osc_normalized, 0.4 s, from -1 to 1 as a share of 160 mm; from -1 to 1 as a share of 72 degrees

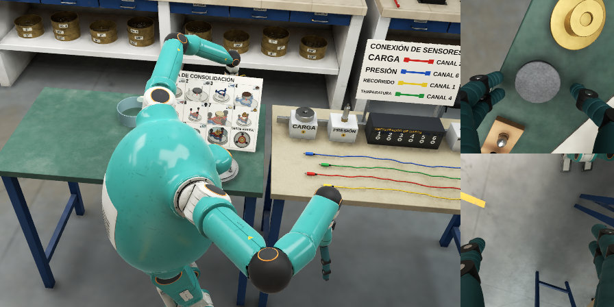R 297 -383 162, 0 0 -100, 0 100 0, 126, tips 0 -75 146, 12 74 147, -12 74 147. L 441 571 25, 0 2 -100, -1 -100 -2, 82, tips 0 50 146, 12 -49 147, -12 -49 147. Base. Camera -280 -1021 1260, 32 68 -66, 92 -39 4

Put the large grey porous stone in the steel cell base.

[0.000, 0.000, 0.000, 0.000, 0.000, 0.000, -1.00, 0.000, 0.000, 0.000, 0.000, 0.000, 0.000, 0.000, 0.000, 0.000, -0.005, -0.005, -0.029, 0.000, 0.000, 0.000, -0.30, 0.000, 0.000, 0.000, 0.000, 0.000, 0.000, 0.000, 0.000, 0.000, 0.000, 0.000, 0.000]
